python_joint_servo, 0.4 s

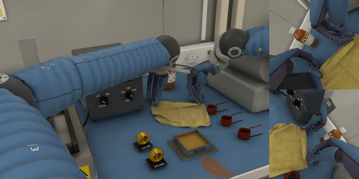R joints 108 44 -104 96 -106 49 -144, 855 -184 21, 1 0 -100, 91 42 1, 0, tips 12 35 143, 24 41 142, 6 45 143, -11 42 138. L joints 101 18 -95 81 59 -65 45, 910 -47 21, 7 17 -98, -93 38 0, 15, tips 15 -26 144, 23 -57 142, 6 -56 141, -11 -56 137. Torso joints 227. Camera 144 291 463, 86 -29 -43, -35 -94 -5
right.servo_j([1.880, 0.769, -1.823, 1.683, -1.853, 0.848, -2.518])
right.gripper.move(0.000)
right.move_thumb(0.012, 0.035, 0.143)
right.move_index(0.024, 0.041, 0.142)
right.move_middle(0.006, 0.045, 0.143)
right.move_ring(-0.011, 0.042, 0.138)
left.servo_j([1.761, 0.318, -1.660, 1.408, 1.026, -1.137, 0.794])
left.gripper.move(0.015)
left.move_thumb(0.015, -0.026, 0.144)
left.move_index(0.023, -0.057, 0.142)
left.move_middle(0.006, -0.056, 0.141)
left.move_ring(-0.011, -0.056, 0.137)
torso.move(0.227)

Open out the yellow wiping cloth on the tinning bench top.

right.move_thumb(0.017, 0.060, 0.140)
right.move_index(0.019, 0.029, 0.136)
right.move_middle(0.006, 0.037, 0.139)
left.servo_j([1.762, 0.318, -1.659, 1.410, 1.027, -1.139, 0.794])
left.gripper.move(0.020)
left.move_thumb(0.015, -0.023, 0.144)
left.move_index(0.023, -0.059, 0.143)
left.move_middle(0.006, -0.059, 0.142)
left.move_ring(-0.011, -0.059, 0.138)
